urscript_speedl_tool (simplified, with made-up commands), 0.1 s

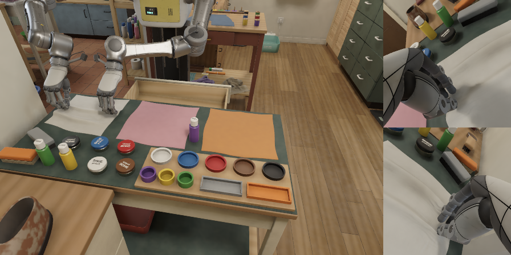R -504 547 823, 0 100 -3, -17 -2 -99, 3, tips 17 41 135, 25 60 135, 7 60 135, -11 61 131. L -316 547 790, 0 100 -3, 17 3 98, 7, tips 17 -39 134, 25 -62 136, 7 -62 135, -12 -63 131. Base. Camera 1376, 0 63 78, 100 0 0

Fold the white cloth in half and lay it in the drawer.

right: speedl(in_tool([0.003, -0.011, -0.004, 0.00, 0.00, 0.00]), a=5)
right: rq_move(237)
right: set_thumb([-0.001, -0.011, -0.005])
right: set_index([0.001, 0.014, -0.002])
right: set_middle([-0.001, 0.014, 0.000])
right: set_ring([0.000, 0.011, 0.000])
left: speedl(in_tool([-0.002, 0.009, -0.002, 0.00, 0.00, 0.00]), a=5)
left: rq_move(224)
left: set_thumb([-0.002, 0.010, 0.000])
left: set_index([-0.001, -0.010, 0.000])
left: set_middle([0.000, -0.010, 0.001])
left: set_ring([0.000, -0.014, 0.000])
set_base([0.000, 0.000, 0.00])
